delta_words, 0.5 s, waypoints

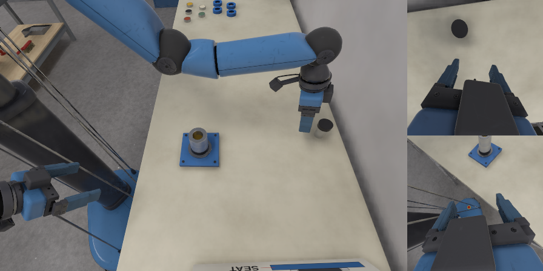R -323 460 191, 49 70 52, 73 -1 -68, 94. L 261 499 384, 17 98 -6, -34 1 -94, 72. Base. Camera 634, -6 83 56, 100 7 0

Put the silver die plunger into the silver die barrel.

R right 7 down 1 away 2 tipaway 0 L right 6 down 5 away 2 tipaway 0 B546572500
